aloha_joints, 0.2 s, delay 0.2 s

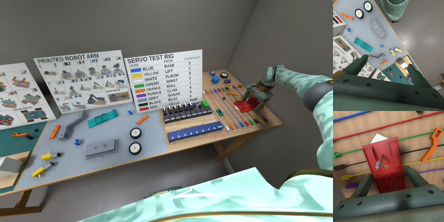R joints 77 59 -97 35 -99 82 -141, 465 -638 17, 0 0 -100, 100 2 0, 91. L joints 136 69 -100 109 -123 143 -153, 383 360 372, 0 0 -100, -65 76 0, 110. Torso joints 355. Base. Camera 133 -18 535, 60 -15 -78, -24 -97 0
[2.366, 1.201, -1.747, 1.904, -2.152, 2.491, -2.666, 1.00, 1.352, 1.025, -1.695, 0.605, -1.736, 1.432, -2.454, 0.83, 0.355, 0.000, 0.000, 0.000]

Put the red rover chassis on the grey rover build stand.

[2.366, 1.201, -1.747, 1.904, -2.152, 2.491, -2.666, 1.00, 1.341, 1.024, -1.691, 0.605, -1.731, 1.420, -2.449, 0.83, 0.355, 0.000, 0.000, 0.000]
